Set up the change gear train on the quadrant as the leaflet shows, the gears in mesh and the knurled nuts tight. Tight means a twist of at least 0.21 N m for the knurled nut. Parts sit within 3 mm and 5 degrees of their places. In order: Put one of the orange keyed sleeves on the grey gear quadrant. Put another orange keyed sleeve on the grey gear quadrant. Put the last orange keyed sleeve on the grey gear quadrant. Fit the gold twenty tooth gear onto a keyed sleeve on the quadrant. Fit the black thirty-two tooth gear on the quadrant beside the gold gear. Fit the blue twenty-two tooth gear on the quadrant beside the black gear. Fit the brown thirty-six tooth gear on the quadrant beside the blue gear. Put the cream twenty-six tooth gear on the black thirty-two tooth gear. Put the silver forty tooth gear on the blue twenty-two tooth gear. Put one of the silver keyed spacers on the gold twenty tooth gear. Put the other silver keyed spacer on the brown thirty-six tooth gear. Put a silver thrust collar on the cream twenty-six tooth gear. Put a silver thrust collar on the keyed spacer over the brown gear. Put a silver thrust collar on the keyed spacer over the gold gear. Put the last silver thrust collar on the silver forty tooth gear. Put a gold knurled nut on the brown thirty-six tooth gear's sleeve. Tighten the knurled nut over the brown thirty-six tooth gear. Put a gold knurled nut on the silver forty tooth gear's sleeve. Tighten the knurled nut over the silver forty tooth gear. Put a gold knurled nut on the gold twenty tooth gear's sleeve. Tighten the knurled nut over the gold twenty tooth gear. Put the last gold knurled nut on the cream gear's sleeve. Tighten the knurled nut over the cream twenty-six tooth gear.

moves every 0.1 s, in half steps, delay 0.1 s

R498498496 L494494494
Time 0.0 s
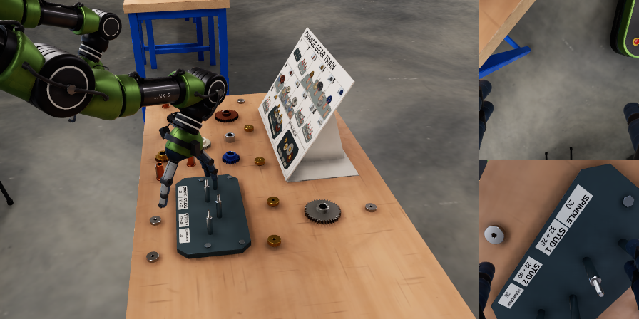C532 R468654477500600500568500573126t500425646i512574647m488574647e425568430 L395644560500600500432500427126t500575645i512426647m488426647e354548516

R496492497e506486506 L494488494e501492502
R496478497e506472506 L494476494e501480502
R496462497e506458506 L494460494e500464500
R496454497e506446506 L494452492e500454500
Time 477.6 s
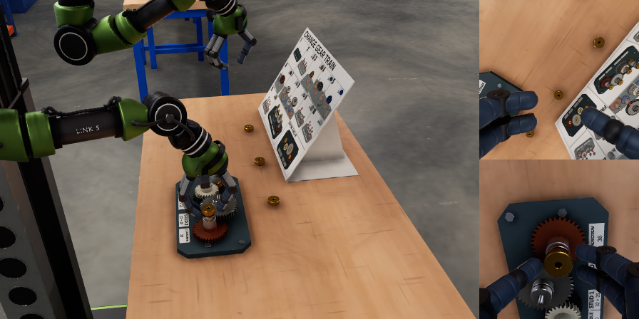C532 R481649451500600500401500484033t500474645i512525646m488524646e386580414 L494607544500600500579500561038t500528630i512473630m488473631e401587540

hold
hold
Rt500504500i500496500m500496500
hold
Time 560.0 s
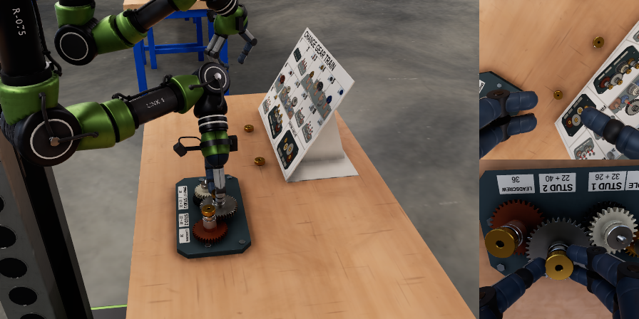C532 R486649465500600500482500598019t500480645i512516646m488516647e417588426 L494607544499600500579500561038t500528630i512473630m488473631e401587540

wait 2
Rt500507498i500496499m500494498
Rt500501500i500499500m500499500
Rt500498500i500502500m500502500
Rt500497500i500503500m500503500
Rt500497500i500504500m500504500
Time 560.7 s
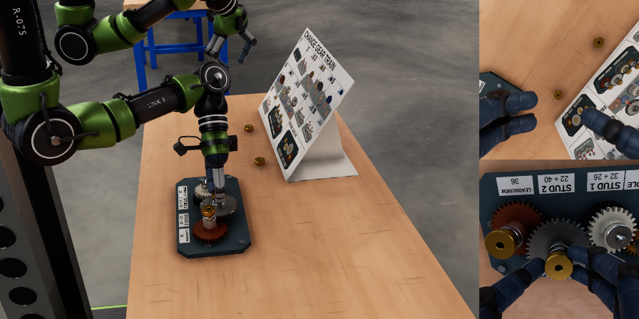C532 R486649465500600499483501599022t500478645i512517646m488518647e417588426 L494607544499600500579500561038t500528630i512473630m488473631e401587540

Rt500496500i500505500m500507500
Rt500497500i500505501
Rt500499500
Ri500503500m500501499
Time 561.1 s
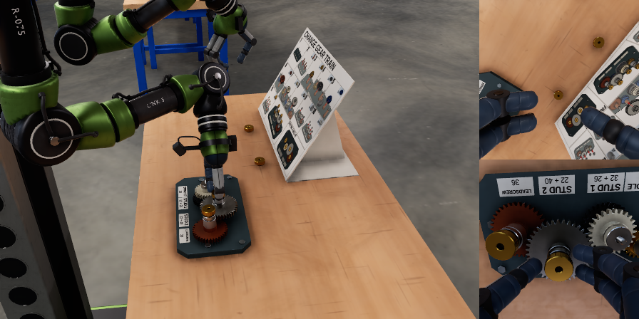C532 R486649465500600499483501598032t500474645i512522646m488524647e417588426 L494607544499600500579500561038t500528630i512473630m488473631e401587540

hold
R498498501500480500500i500501500
R498500501500442500500
R497500499500408500500
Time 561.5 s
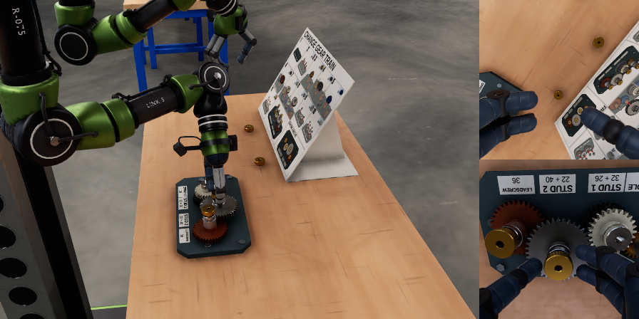C532 R486649465500600499478501597033t500474645i512524646m488524646e417588426 L494607544499600500579500561038t500528630i512473630m488473631e401587540

R496500497500386500500
R498498496501378497500
R499498498501374497500
R499498498501374497500
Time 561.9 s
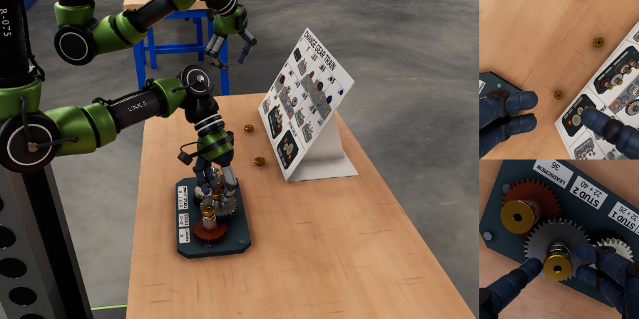C532 R486649465499600500427500568033t500474645i512524647m488524646e411587420 L494607544499600500579500561038t500528630i512473630m488473631e401587540

R497498499501374497500
R497498499501376497500
R497498499502378499500
R500496500503396496500
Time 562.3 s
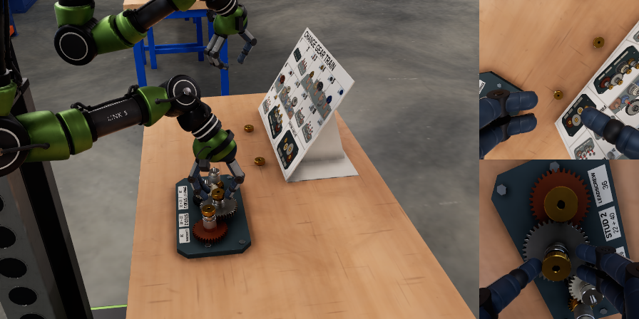C532 R485649465499600499400499506033t500474645i512524647m488524646e402584414 L494607544499600500579500561038t500528630i512473630m488473631e402587540

R502496499503430496500
hold
hold
hold
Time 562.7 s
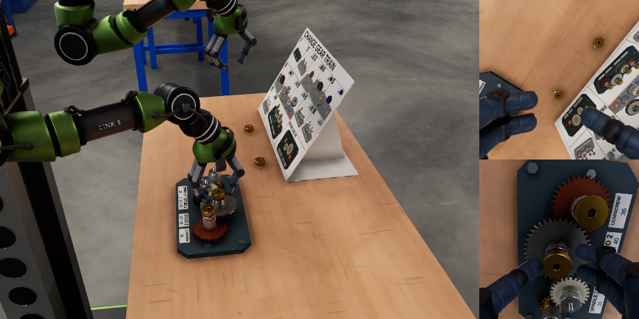C532 R485649465500600500405500468033t500474646i512524647m488524646e396583414 L494607544500600500579500561038t500528630i512473630m488473631e402587540

R500498500502498499500
hold
hold
hold
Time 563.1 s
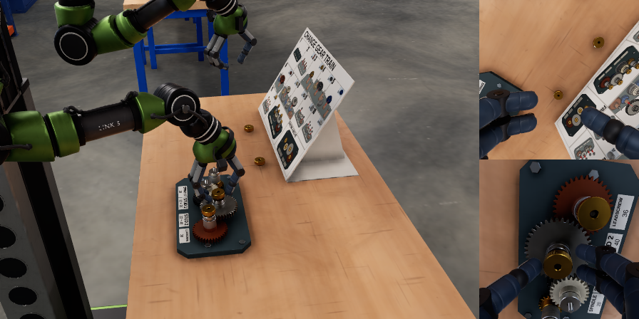C532 R486649465500600500406501467033t500474646i512524647m488524646e396583414 L494607544499600500579500561038t500528630i512473630m488473631e402587540

Rt500505500i500495500m500496500
hold
Rt500505500i500495500
R497500499t500500499i500495500m500496501
Rt500499500i500495500m500496501
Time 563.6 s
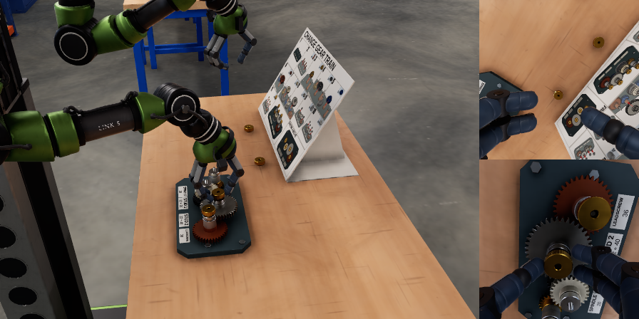C532 R486649465501600501406501467026t500478646i512520647m488521646e396583414 L494607544499600500579500561038t500528630i512473630m488473631e402587540

Ri500495500m500495500
Ri500495500m500494500
Ri500499500m500494500
R500500500500512500500m500494500
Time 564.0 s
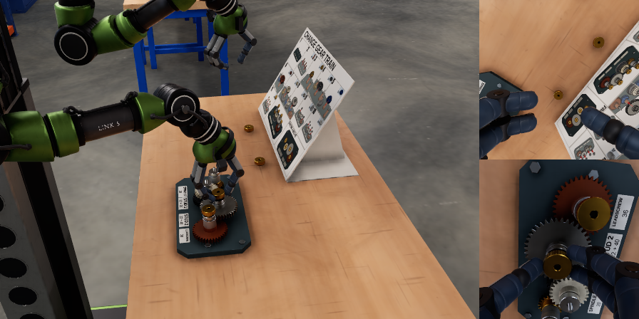C532 R486649465500600500406501467023t500476646i512516647m488516647e396583414 L494607544499600500579500561038t500528630i512473630m488473631e402587540

R500500500500542500500t500505498i500496498m500497498
R500500500500572500500t500510497i500492497m500495497
R500500500500592500500t500511496i500492497m500494496
R500498500499602498500t500510497i500493498m500493497
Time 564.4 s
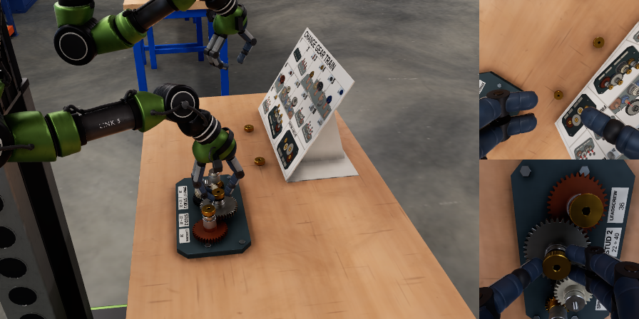C532 R485649465500600500401500483020t500477645i512514646m488515647e397583413 L494607544500600500579500561038t500528630i512473630m488473631e402587540

R500498500499604498500
R500498500499606498500
R500498500499606498500
R501500502499606498500
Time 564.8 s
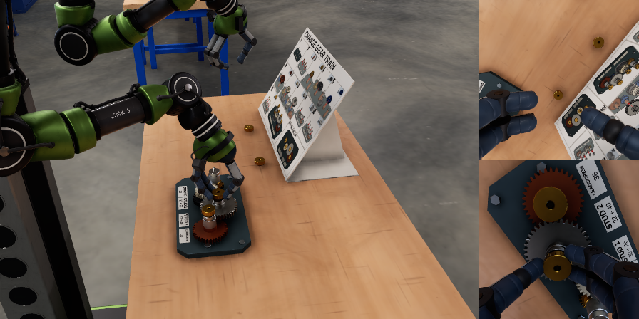C532 R486649465500600500407500538019t500478645i512514646m488515646e404585415 L494607544499600500579500561038t500528630i512473630m488473631e401587540

R500500500498606501500m500492497
R500500500498606501500t500509497i500492497m500491497
R500500500498606501500t500511497i500491497m500490497
R499500498498594501500t500512496i500490496m500489496
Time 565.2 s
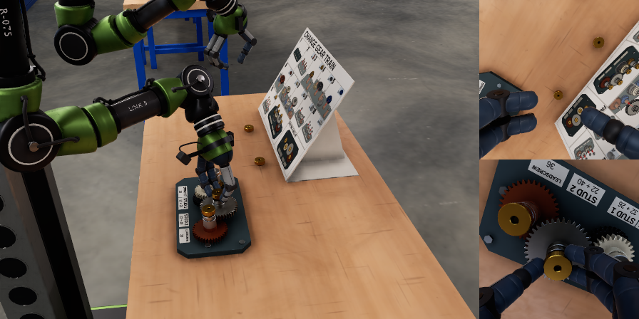C532 R486649465500600500443500582019t500478645i512514646m488515646e412587421 L494607544500600500579500561038t500528630i512473630m488473631e401587540

R499500498498564501500
hold
hold
hold
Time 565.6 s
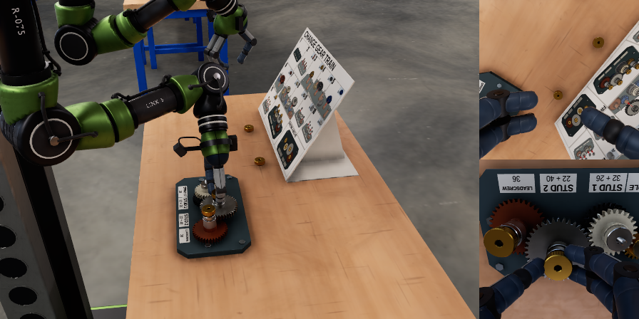C532 R486649465500600499481501598019t500479645i512514646m488515646e417588426 L494608544499600500579500561038t500528630i512473630m488473631e401587540

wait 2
Rt500507498i500494498m500493498
Rt500501500i500499500m500499500
Rt500499500i500501500m500501500
Rt500497500i500502500m500502500
Rt500496500i500503500m500503500
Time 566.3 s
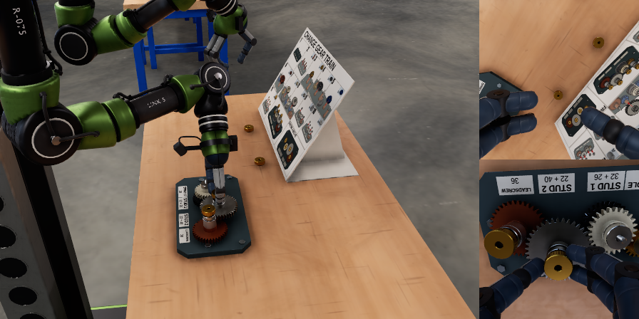C532 R486649465500600499482501598022t500477645i512516647m488517647e418588426 L494607544499600500579500561038t500528630i512473630m488473631e401587540

Rt500495500i500507500m500507500
Rt500497500i500509499m500508499
Rt500501501i500507500m500506500
R497498499502486499500t500502500m500502500
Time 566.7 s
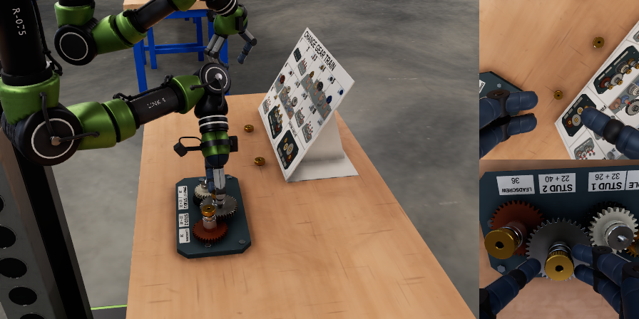C532 R486649465500600499482501598033t500473645i512523646m488523646e418588426 L494607544499600500579500561038t500528630i512473630m488473631e402587540

R497498499502450499500t500501500i500501500
R497498499500414500500
R497498499500390500500
R499498498499380498500
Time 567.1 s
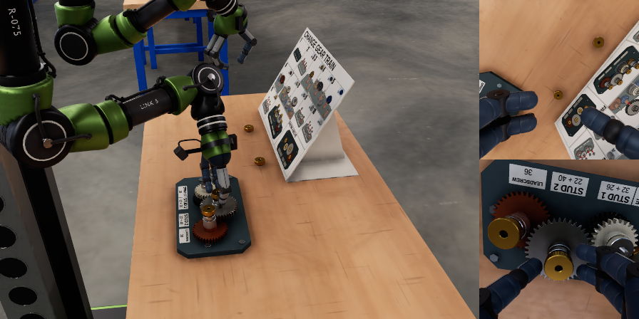C532 R486649465500600500456500590033t500474645i512525646m488524647e415587424 L494607544499600500579500561038t500528630i512473630m488473631e401587540

R499498498501376497500
R499498498501374497500
R500498500501374497500
R498498501501374497500
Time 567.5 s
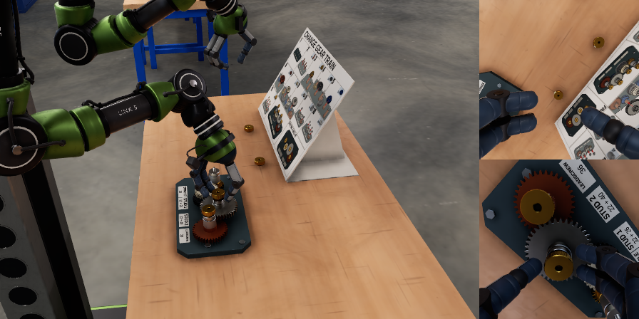C532 R486649465499600500409499542033t500474645i512525646m488524647e407586417 L494607544499600500579500561038t500528630i512473630m488473631e402587540

R498500501502378499500
R499498498503390496500
R502498499503422496500
hold
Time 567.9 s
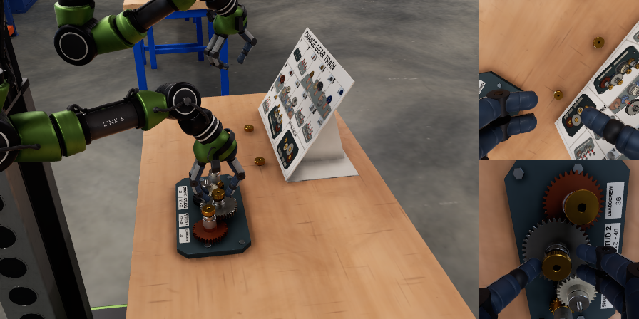C532 R486649465499600499402499479033t500474645i512525646m488524647e398584414 L494607544499600500579500561038t500528630i512473630m488473631e402587540

hold
hold
hold
hold
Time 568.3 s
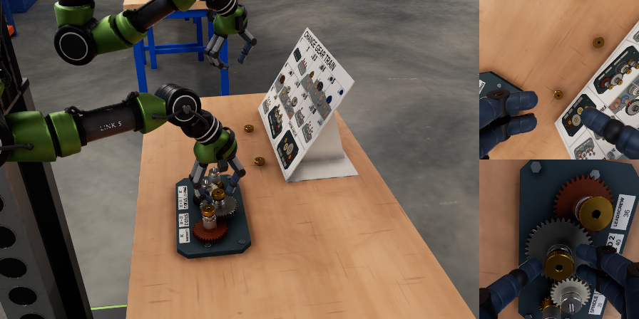C532 R486649465500600500406500467033t500474645i512525646m488524647e396583414 L494607544499600500579500561038t500528630i512473630m488473631e402587540

Rt500505500i500496500m500495500
hold
Ri500496500m500495500
Rt500505500i500496500m500495500
Rt500499500i500496500m500495500
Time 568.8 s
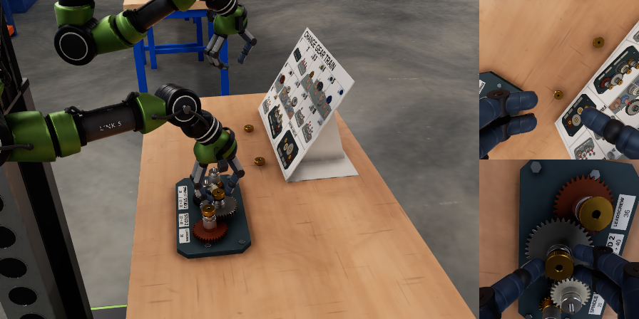C532 R486649465500600500406500467025t500478645i512521646m488520647e396583414 L494607544499600500579500561038t500528630i512473630m488473631e402587540

Rt500499500i500496500m500495500
R497498499500508500500i500496501m500499500
R497498499500534500500i500496501
R498500501500566500500i500495500
